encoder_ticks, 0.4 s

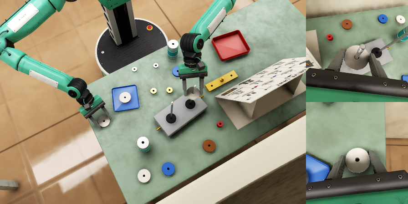R joints 64 78 -85 113 -132 39 -137, 600 -415 18, 66 12 -74, 18 -98 0, 56. L joints 89 20 -86 87 -122 63 -132, 748 -22 182, 61 -28 -74, -42 -91 0, 57. Torso joints 504. Base. Camera 1042 -342 1155, -33 15 -93, 51 86 -5
2781,2934,1085,3337,550,2488,493,56,3056,2278,1072,3037,662,2763,546,57,504,0,0,2048

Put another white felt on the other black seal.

2781,2934,1085,3337,550,2488,493,47,3019,2278,1051,3035,620,2732,565,47,504,0,0,2048
